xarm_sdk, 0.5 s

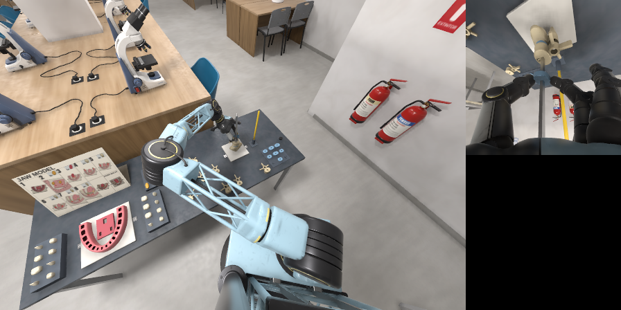R 682 306 190, 10 -51 -85, 99 17 2, 27, tips 0 -28 175, 30 95 176, 0 23 178, -30 104 173. Camera 9 215 998, 54 9 -84, 16 -99 0
arm.set_servo_cartesian([681.9, 305.7, 190.0, 178.6, 31.3, 98.9])
arm.set_gripper_position(151)
arm.move_thumb(0.0, -27.6, 175.4)
arm.move_index(30.3, 95.0, 176.4)
arm.move_middle(0.0, 22.7, 177.6)
arm.move_ring(-30.3, 104.5, 172.6)

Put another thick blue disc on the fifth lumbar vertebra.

arm.set_servo_cartesian([682.1, 305.4, 144.6, 178.4, 31.0, 98.8])
arm.set_gripper_position(68)
arm.move_thumb(0.0, -20.5, 173.2)
arm.move_index(30.3, 94.6, 176.6)
arm.move_middle(0.0, 12.0, 174.9)
arm.move_ring(-30.3, 108.5, 169.6)
